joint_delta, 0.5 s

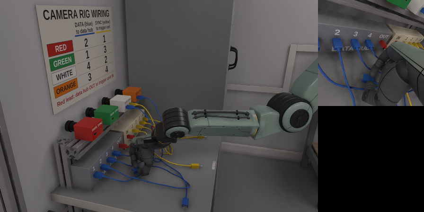R joints -44 34 61 -35 -74 77, 658 415 6, 12 14 -98, 90 -44 5, 4, tips 23 37 129, 24 67 132, 8 53 77, -13 50 69. Torso joints 631. Camera 196 963 512, 53 -77 -36, -83 -56 0

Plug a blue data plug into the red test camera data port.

R473541428471444790496t501512495i503487493m500502499r500503498
